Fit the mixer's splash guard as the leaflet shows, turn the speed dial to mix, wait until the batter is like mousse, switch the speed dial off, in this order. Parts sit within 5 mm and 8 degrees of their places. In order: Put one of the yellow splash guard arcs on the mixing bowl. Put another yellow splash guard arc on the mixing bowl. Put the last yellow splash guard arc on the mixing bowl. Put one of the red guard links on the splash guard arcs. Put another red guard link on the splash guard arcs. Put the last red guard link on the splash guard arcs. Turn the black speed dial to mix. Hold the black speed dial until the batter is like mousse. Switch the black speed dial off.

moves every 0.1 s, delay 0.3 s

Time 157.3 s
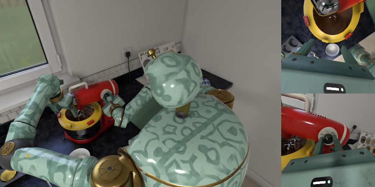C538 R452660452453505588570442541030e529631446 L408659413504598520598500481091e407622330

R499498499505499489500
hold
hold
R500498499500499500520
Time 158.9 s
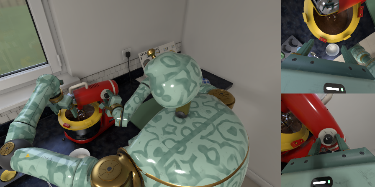C538 R451660451452506588535410525050e526622445 L408659413504598520598499481091e407622330

R515493473493500496500
R514490474489500494500
R511490479489500494500
R508493485491500495500e500500500
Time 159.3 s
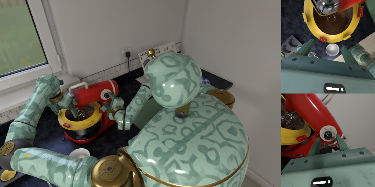C538 R455660444452507587534410527050e526627445 L408659413504598520598499481091e407622330

R504496491495500497500
hold
hold
hold
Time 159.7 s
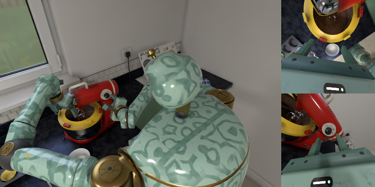C538 R460656436452523585527412539050e528630446 L408659413504598520598499481091e407622330

hold
hold
hold
hold
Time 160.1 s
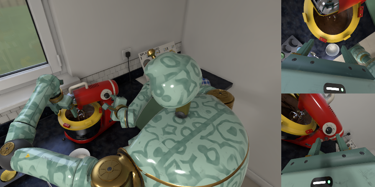C538 R460656434453526584526413541050e528629446 L408659413504598520598499481091e406622330

hold
hold
hold
hold
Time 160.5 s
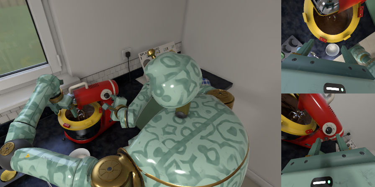C538 R460656434453526584526413541050e528629446 L408659413504598520598499481091e406622330

hold
hold
hold
hold
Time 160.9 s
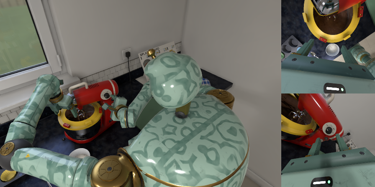C538 R460656434453526584526413541050e528629446 L408659413504598520598499481091e406622330

hold
hold
hold
hold
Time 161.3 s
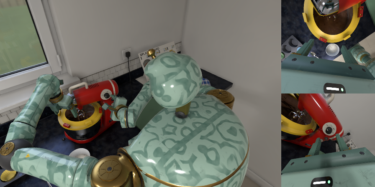C538 R460656434453526584526413541050e528629446 L408659413504598520598499481091e406622330

done
